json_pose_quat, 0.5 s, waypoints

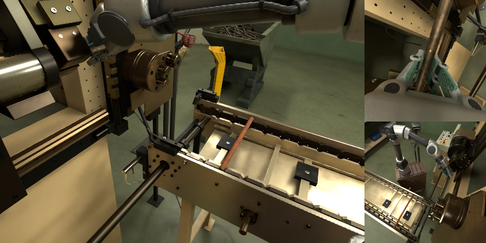R 772 304 1310, 67 42 -61, -44 -43 -79, 17. Camera 197 264 1486, 79 -26 -55, -27 -96 6
{"arm": {"position": [0.772, 0.304, 1.310], "rotation": [0.374, -0.812, 0.378, -0.240], "gripper": 0.017}}

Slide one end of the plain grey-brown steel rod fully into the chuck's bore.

{"arm": {"position": [0.771, 0.307, 1.311], "rotation": [0.375, -0.812, 0.378, -0.239], "gripper": 0.040}}
